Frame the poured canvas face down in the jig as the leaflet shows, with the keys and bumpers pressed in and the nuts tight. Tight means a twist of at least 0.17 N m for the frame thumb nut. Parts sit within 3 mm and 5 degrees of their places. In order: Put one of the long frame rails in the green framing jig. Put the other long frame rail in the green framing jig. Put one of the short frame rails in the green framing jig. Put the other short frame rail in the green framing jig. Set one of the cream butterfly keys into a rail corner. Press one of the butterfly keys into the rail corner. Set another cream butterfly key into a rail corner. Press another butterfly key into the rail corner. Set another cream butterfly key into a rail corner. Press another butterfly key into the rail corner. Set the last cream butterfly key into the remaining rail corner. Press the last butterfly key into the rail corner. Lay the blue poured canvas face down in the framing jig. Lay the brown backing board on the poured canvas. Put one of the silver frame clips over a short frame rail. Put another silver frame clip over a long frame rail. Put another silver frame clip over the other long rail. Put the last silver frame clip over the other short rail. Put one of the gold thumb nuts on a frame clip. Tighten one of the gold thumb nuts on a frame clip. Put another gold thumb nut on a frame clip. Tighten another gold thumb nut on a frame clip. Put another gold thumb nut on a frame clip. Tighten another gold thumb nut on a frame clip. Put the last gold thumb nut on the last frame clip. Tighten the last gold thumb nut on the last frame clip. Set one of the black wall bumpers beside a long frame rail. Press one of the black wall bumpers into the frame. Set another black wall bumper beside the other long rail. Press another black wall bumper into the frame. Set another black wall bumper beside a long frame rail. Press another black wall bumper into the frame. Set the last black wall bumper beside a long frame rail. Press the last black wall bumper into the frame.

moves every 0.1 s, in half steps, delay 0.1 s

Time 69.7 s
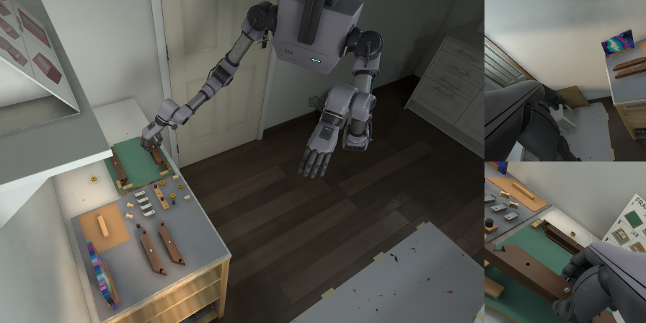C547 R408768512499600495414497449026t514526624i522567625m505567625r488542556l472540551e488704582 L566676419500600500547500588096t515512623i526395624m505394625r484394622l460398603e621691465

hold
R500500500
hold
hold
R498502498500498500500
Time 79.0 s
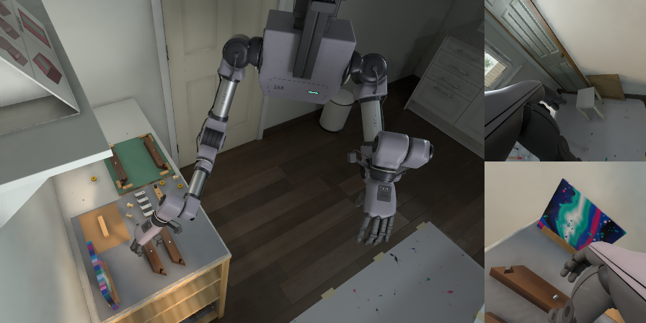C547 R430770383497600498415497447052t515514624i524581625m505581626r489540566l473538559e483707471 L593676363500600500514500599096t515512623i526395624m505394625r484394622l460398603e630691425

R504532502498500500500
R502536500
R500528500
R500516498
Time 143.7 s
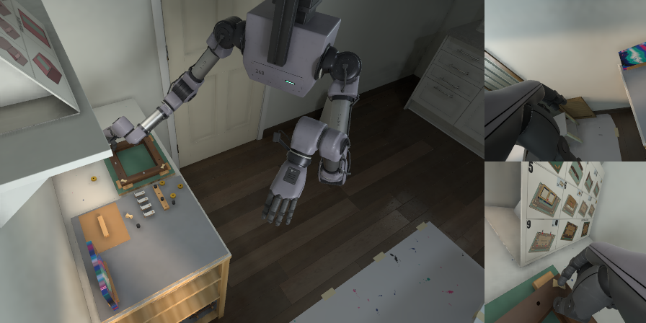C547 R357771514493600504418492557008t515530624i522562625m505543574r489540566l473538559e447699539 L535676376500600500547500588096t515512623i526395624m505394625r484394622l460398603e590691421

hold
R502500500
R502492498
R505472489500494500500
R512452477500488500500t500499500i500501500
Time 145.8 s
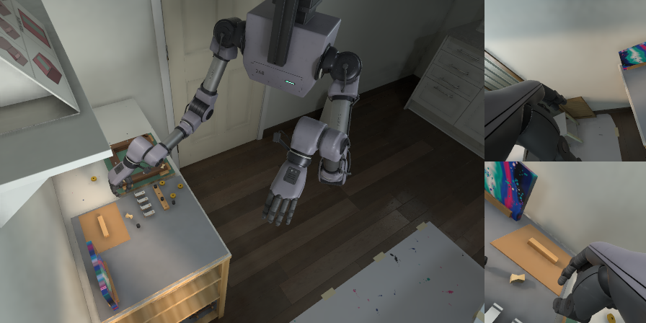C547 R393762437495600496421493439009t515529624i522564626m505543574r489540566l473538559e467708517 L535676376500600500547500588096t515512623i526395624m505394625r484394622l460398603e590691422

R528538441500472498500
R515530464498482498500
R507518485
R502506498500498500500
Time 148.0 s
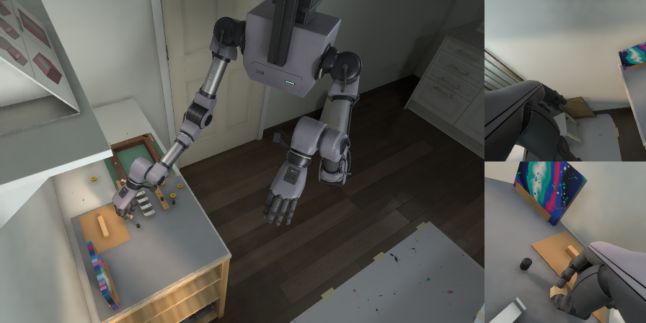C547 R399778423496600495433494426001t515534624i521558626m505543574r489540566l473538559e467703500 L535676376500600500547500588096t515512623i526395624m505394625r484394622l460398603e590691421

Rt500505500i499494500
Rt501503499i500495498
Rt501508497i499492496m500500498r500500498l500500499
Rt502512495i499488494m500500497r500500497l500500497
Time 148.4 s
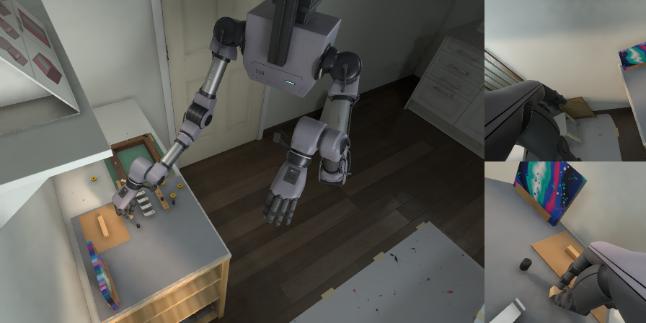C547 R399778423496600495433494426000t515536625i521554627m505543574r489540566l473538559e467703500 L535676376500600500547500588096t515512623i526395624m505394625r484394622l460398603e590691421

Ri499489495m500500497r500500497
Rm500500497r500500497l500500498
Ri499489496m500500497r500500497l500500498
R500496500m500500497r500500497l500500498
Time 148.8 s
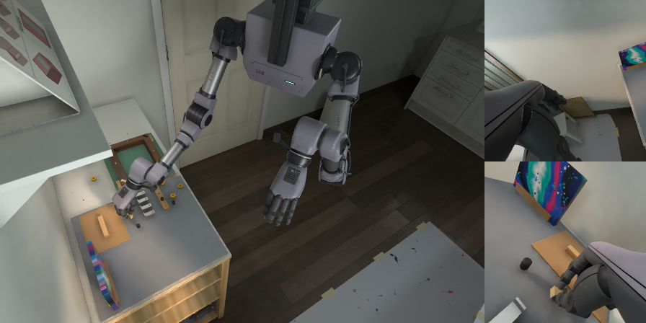C547 R399778424496600495433494426000t514537624i521554625m505543570r489541562l473538556e467703500 L535676376500600500547500588096t515512623i526395624m505394625r484394622l460398603e590691421

R500490498
R500476498i499488495m500500497r500501497l500501498
R500462498
R498448500t503511497m500500497r500501498l500501498
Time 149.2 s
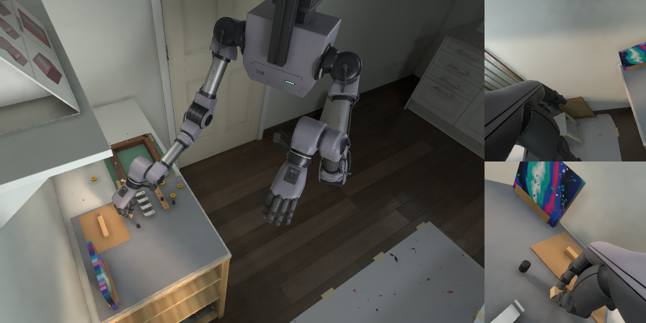C547 R399776423496600495433494426000t514538624i521554626m505543567r488541559l473538554e468703501 L535676376500600500547500588096t515512623i526395624m505394625r484394622l460398603e590691421

R498442500
R500452500500500500500m500501498r500501499l500501498
R500468500
R500486500
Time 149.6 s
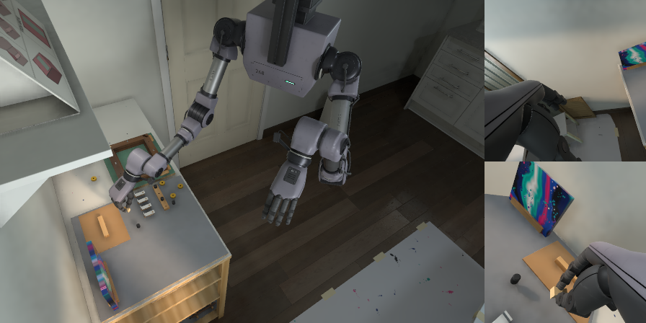C547 R398764423496600495433493426000t514537624i521553626m505544564r488542557l473539552e468705505 L535676376500600500547500588096t515512623i526395624m505394625r484394622l460398603e590691421

R500496500
hold
hold
B499499499
B493498491
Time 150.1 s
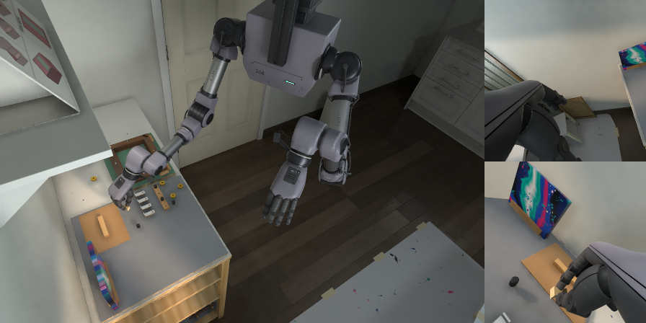C547 R398763423496600495433494426000t514537624i521553626m505544563r488543556l472539551e468705505 L535676376500600500547500588096t515512623i526395624m505394625r484394622l460398603e590691421

B482496475
B469494458
B459493445
B453492437
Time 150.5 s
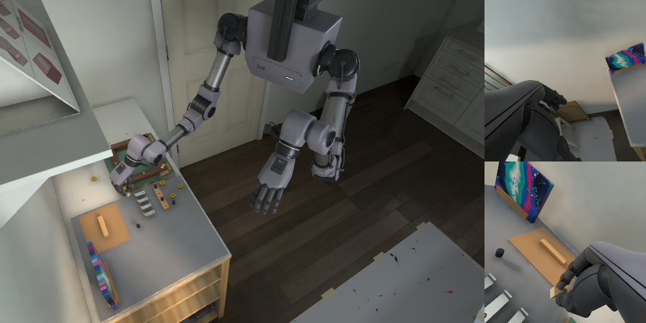C547 R393763446496600495427494432000t514537624i521553626m505544563r488543556l472539551e470705518 L525676387500600500554500584096t515512623i526395624m505394625r484394622l460398603e585691426

B452491434
B454491437
B461493446
B471495459
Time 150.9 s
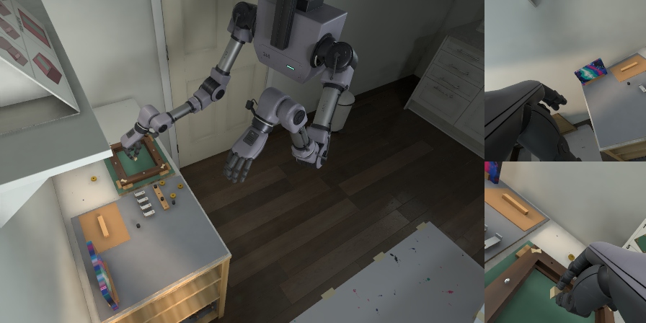C547 R390763498495600496415494447000t514537624i521553626m505544563r488543556l472539551e479705553 L508676414500600501569500572096t515512623i526395624m505394625r484394622l460398603e574691440

B483497476
Rt504511496m500501500l500501500
hold
hold
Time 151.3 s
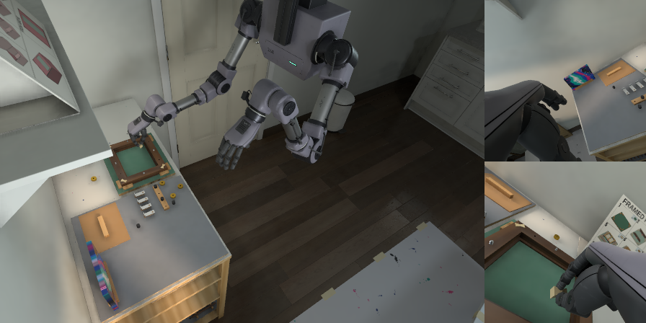C547 R391763513495600496412494452000t514537624i521554626m505545563r488543556l472540551e485705567 L504676422500600500574500568096t515512623i526395624m505394625r484394622l460398603e571691447

hold
hold
hold
R500496516500492500500
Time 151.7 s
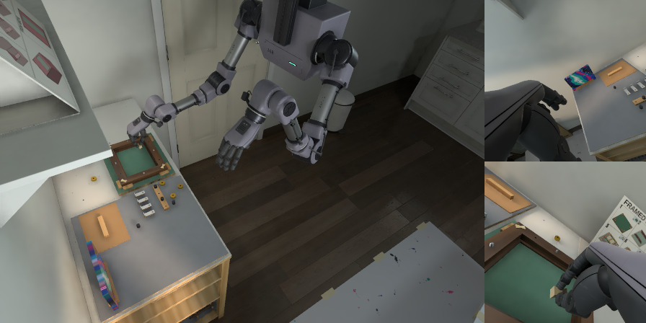C547 R391763512495600497412494452000t514537624i521553626m505545563r488543556l472540551e484705566 L504676422500600500574500568096t515512623i526395624m505394625r484394622l460398603e571691446

R500492538500482500500
R497496567500470500500
R498502585500458500500
R499518589500456498500
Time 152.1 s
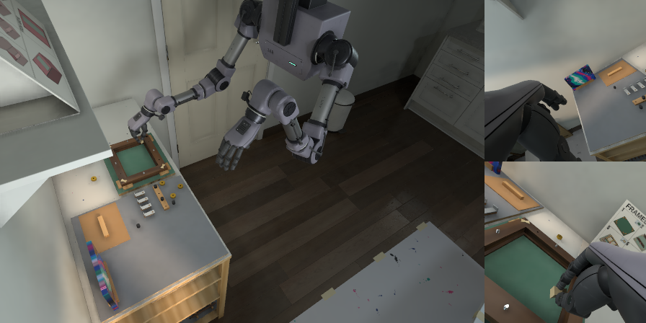C547 R391762523495600496422494438000t514537624i521553626m505545563r488543556l472540551e483706575 L504676422500600500574500568096t515512623i526395624m505394625r484394622l460398603e571691446

R498532583498460498500
R496534563498468498500
R496528541498480500500
R498518518
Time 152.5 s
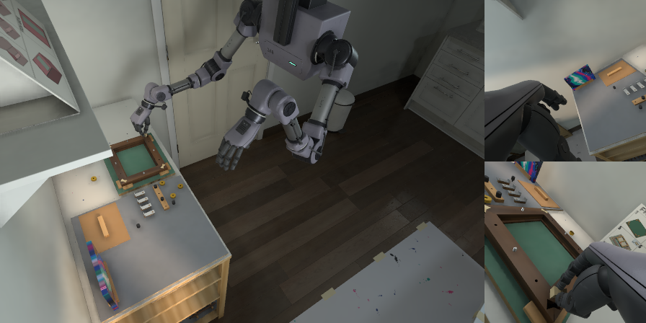C547 R391768538497600495441494420000t514537624i521553626m505545563r488543556l472540551e478703592 L504676422500600500574500568096t515512623i526395624m505394625r484394622l460398603e571691446

hold
hold
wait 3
R502500498
hold
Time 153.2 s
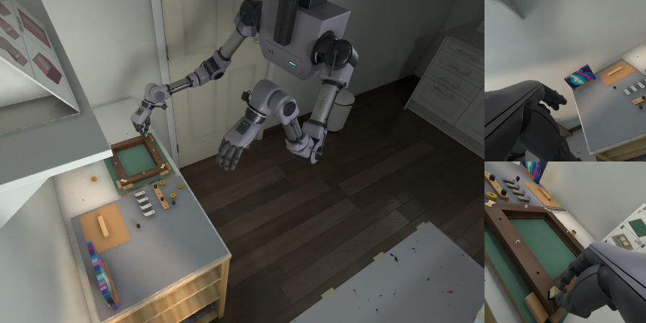C547 R391770539497600494442493419000t514537624i521553626m505545563r488543556l472540551e477702593 L504676422500600500574500568096t515512623i526395624m505394625r484394622l460398603e571691446

hold
hold
R500502502498498500500
R500506504496496500500
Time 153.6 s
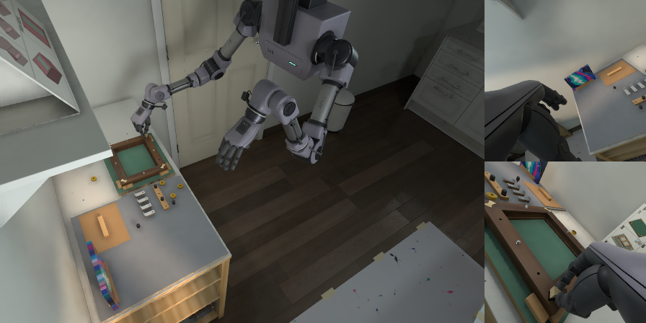C547 R391770539497600494442493419000t514537624i521553626m505545563r488543556l472540551e477702593 L504676422500600500574500568096t515512623i526395624m505394625r484394622l460398603e571691446

R500506504
R500504502
R498504500
R498506500
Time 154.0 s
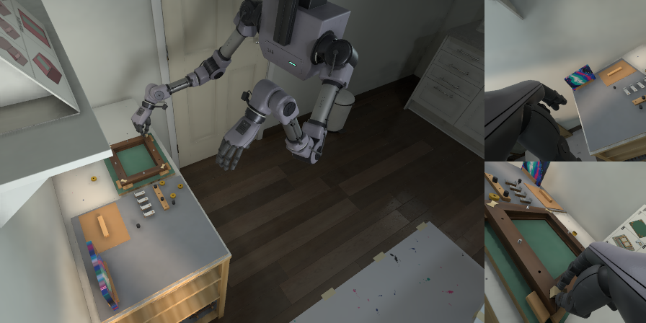C547 R391770540497600492444491418000t514537624i521553625m505545563r488543556l472540551e476702594 L504676422500600500574500568096t515512623i526395624m505394625r484394622l460398603e571691446

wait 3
R502506500
R504506502
hold
R502506502
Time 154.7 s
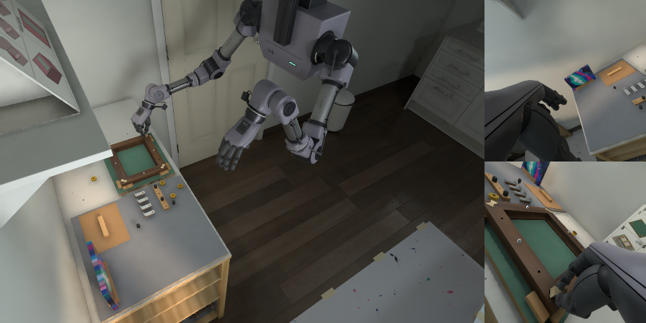C547 R391771540496600492444491418000t515537624i521553625m505545563r488543556l472540551e476702594 L503676422500600500574500568096t515512623i526395624m505394625r484394622l460398603e571691446

hold
R500506502
hold
hold
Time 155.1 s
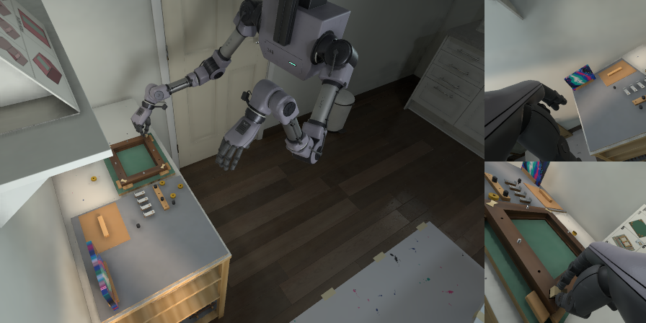C547 R390771540496600492444491418000t515537624i521553625m505545563r488543556l472540551e476702594 L504676422500600500574500568096t515512623i526395624m505394625r484394622l460398603e571691446

R502508500
hold
hold
R502500500
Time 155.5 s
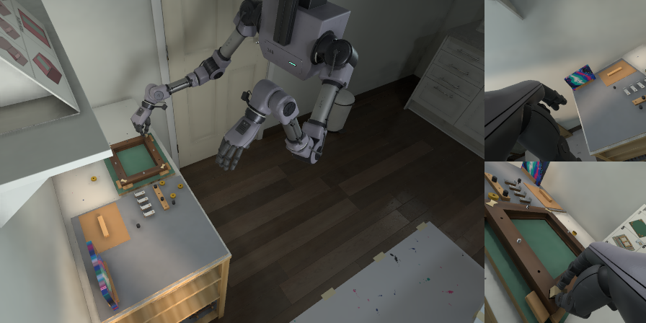C547 R390771540496600492444491418000t515537624i521553625m505545563r488543556l472540551e476702593 L504676422500600500574500568096t515512623i526395624m505394625r484394622l460398603e571691446

R502494500
R502494500
hold
hold
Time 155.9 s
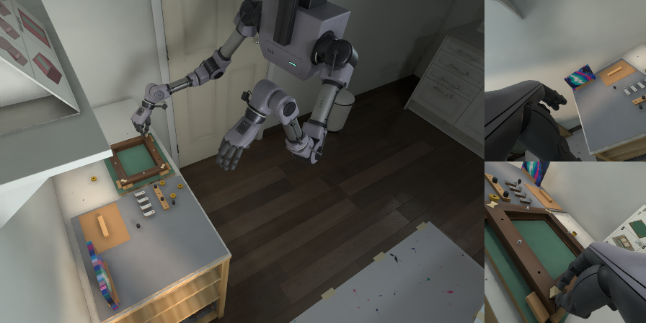C547 R391770539497600492444492418000t515537624i521553625m505545563r488543556l472540551e476702594 L504676422500600500574500568096t515512623i526395624m505394625r484394622l460398603e571691446

hold
R500502500502500502500
R500502500504498504500
R502504500502498504500
R500504500
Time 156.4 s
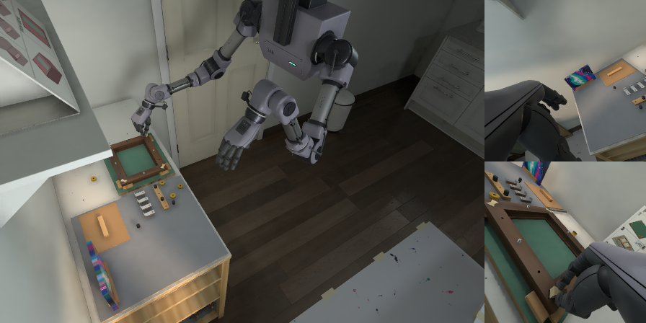C547 R391770540495600494444492417000t515537624i521553625m505545563r488543556l472540551e477702594 L504676422500600500574500568096t515512623i526395624m505394625r484394622l460398603e571691446

R498504500
hold
R500502498
hold
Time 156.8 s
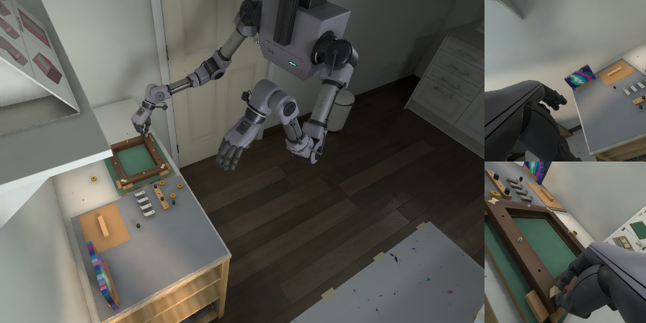C547 R391771540495600494445492417000t515537624i521553625m505545563r488543556l472540551e477702593 L504676422500600500574500568096t515512623i526395624m505394625r484394622l460398603e571691446

hold
R502504498
R502504500
R504504502
R502504502
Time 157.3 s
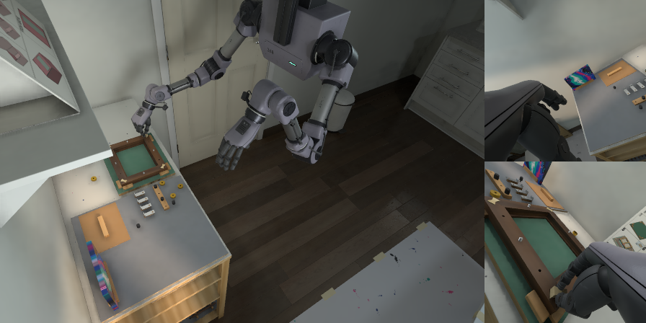C547 R391771540494600494445492417000t514537624i521553625m505545563r488543556l472540551e477702593 L504676422500600500574500568096t515512623i526395624m505394625r484394622l460398603e571691446

R500504502
R498502502
R498502502
R498502500
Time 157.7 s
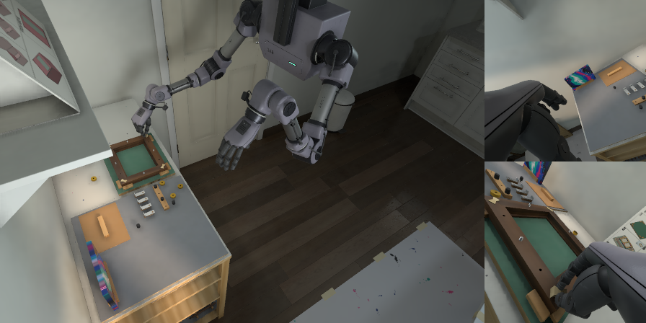C547 R391771540495600494445492417000t515537624i521553625m505545563r488543556l472540551e477702593 L504676422500600500574500568096t515512623i526395624m505394625r484394622l460398603e571691446

R500502498
hold
hold
Rt503509498i499492497
Rt501503499i500497499
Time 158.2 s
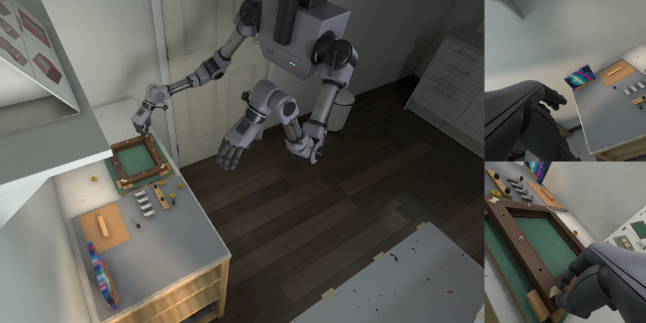C547 R391771540495600494445492417000t515537624i521553625m505545563r488543556l472540551e477702593 L504676422500600500574500568096t515512623i526395624m505394625r484394622l460398603e571691446

R500504500t500499500i500501500
hold
Rt500499500
Rt500498500i500501500
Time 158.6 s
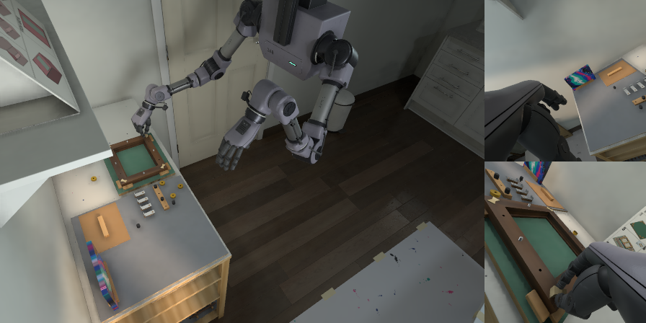C547 R391771540495600494445492417000t515536624i521555626m505545563r488543556l472540551e477702593 L504676422500600500574500568096t515512623i526395624m505394625r484394622l460398603e571691446

Rt500496500i500503499
Rt500492500i501508499m500499503r500499503l500499502
Rt500491501i501508500m500498507r500499505l501498505
Rt500490502i501504501m500498507r500499505l501498506
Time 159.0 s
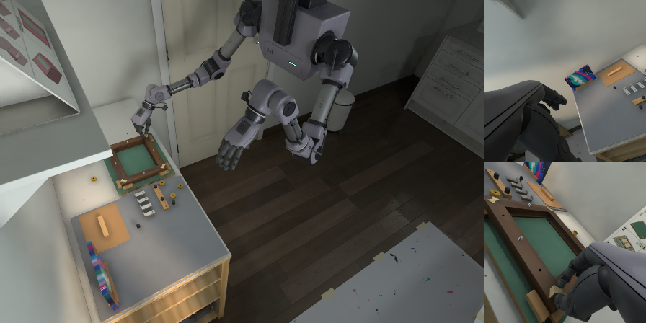C547 R390771540494600494445492417002t515534623i521559625m505545564r488542557l472540551e477702593 L504676422500600500574500568096t515512623i526395624m505394625r484394622l460398603e571691446

R502500502t500491502m500500506r500499505l500499505
R502494502m500500504r500499505l500499503
R502488502t500493501m500500503l500500502
R502484504t500501500m500500502
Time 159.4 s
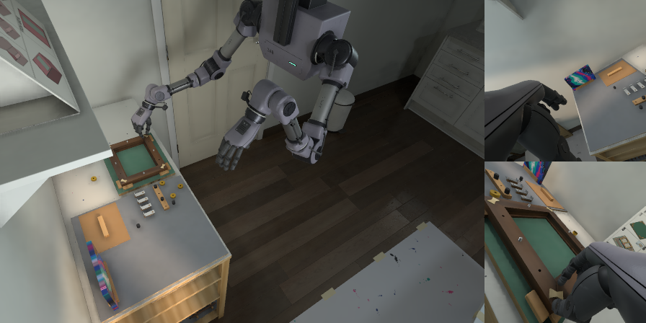C547 R391771540495600494445492417013t515525625i522563626m505543572r489541564l473538558e477702593 L504676422500600500574500568096t515512623i526395624m505394625r484394622l460398603e571691446

R503486510t500505500l500500501
R506494518t500507500
R506498520
R505502514
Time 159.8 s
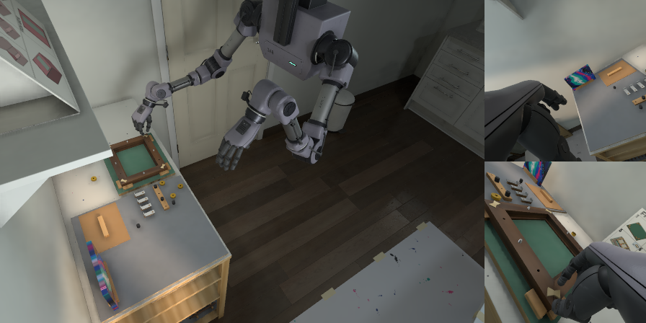C547 R391768542494600494445492417010t515528625i522563626m505543574r489540566l473538559e478702597 L504676422500600500574500568096t515512623i526395624m505394625r484394622l460398603e571691446

R502506504
R500512500
R502516500
R502518502
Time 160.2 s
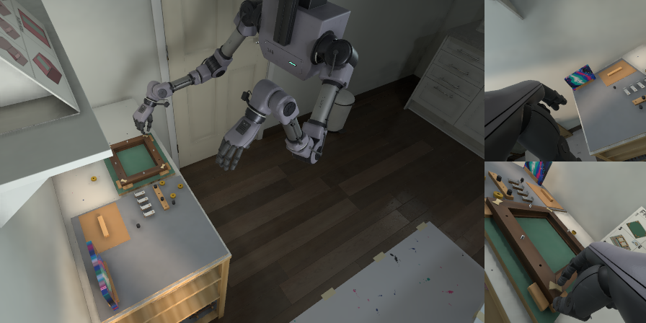C547 R392769543494600494445492417008t515530625i522563626m505543574r489540566l473538559e478702598 L504676422500600500574500568096t515512623i526395624m505394625r484394622l460398603e571691446

R502516502
R502512504t500500499
hold
hold
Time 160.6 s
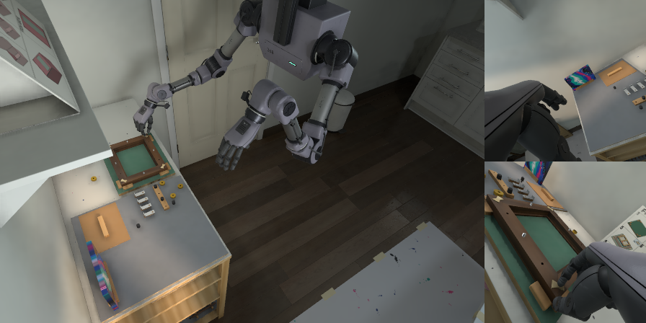C547 R392771543494600493445491417007t515531624i522561625m505543574r489540566l473538559e478702598 L503676422500600500574500568096t515512623i526395624m505394625r484394622l460398603e571691446

Ri500502500
hold
Ri500503501
hold
R502504504
R502498502
R500484500
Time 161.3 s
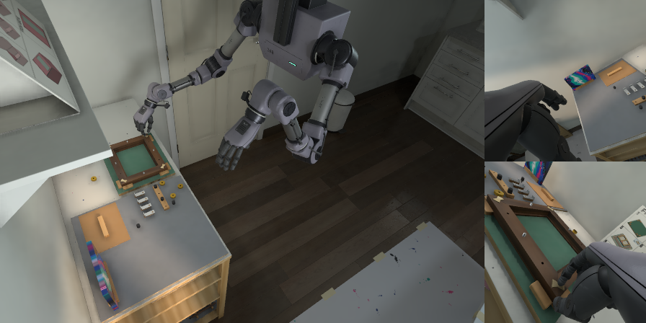C547 R392771544494600493445491417008t515530624i522563626m505543574r489540566l473538559e478702598 L504676422500600500574500568096t515512623i526395624m505394625r484394622l460398603e571691446

R498468498
R498460500i500499500
R500466500
R500480500
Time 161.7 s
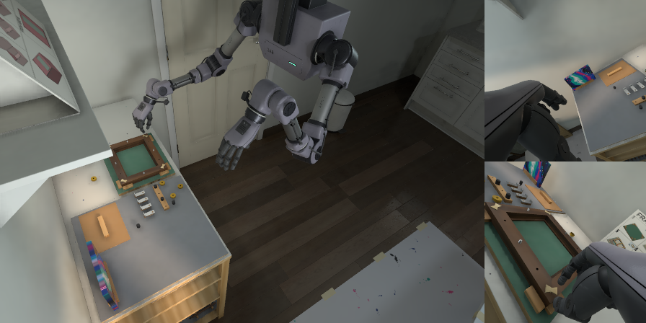C547 R392764544494600494445492417008t515530624i522564626m505543574r489540566l473538559e478702600 L504676422500600500574500568096t515512623i526395624m505394625r484394622l460398603e571691446

hold
hold
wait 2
L498500500500500502500
L494502503503498506500
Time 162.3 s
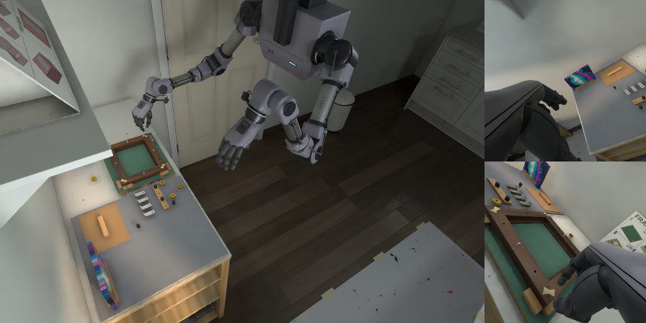C547 R392763543494600494445492417008t515530624i522563626m505543574r489540566l473538559e478701602 L504676422500600500574500568096t515512623i526395624m505394625r484394622l460398603e571691446

L490502505507496509500
L486502505510496515500
L483502508512494519500
L481500512514494523500
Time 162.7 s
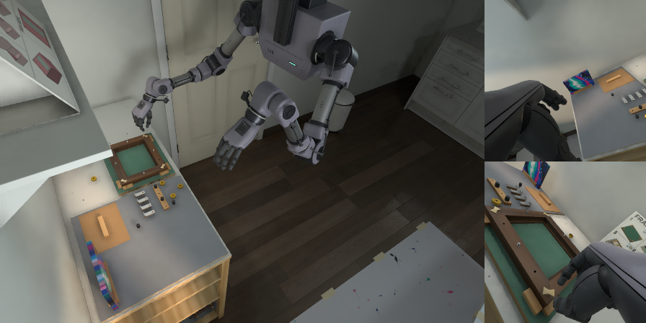C547 R392763543494600494445492417008t515530624i522563626m505543574r489540566l473538559e478701602 L501677423491599506572503570096t515512623i526395624m505394625r484394622l460398603e573691446

L477498514519492528500
L476496519525490532500
L476492522534488535500
L476488524540488538500
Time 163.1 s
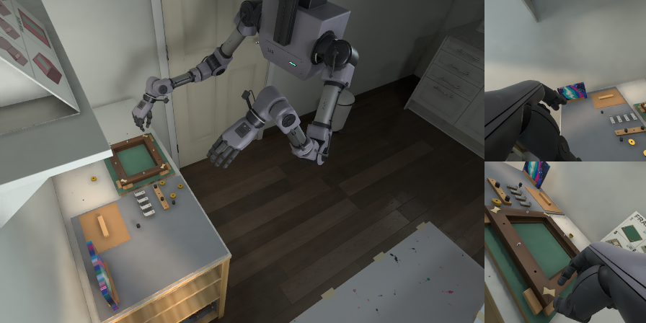C547 R392763543494600494445492417008t515530624i522563626m505543574r489540566l473538559e478701602 L495675428469593520566505575096t515512623i526395624m505394625r484394622l460398603e577693447

L479482526546486540500
L481474528554484541500
L484464526563484544500
L492458521573484543500
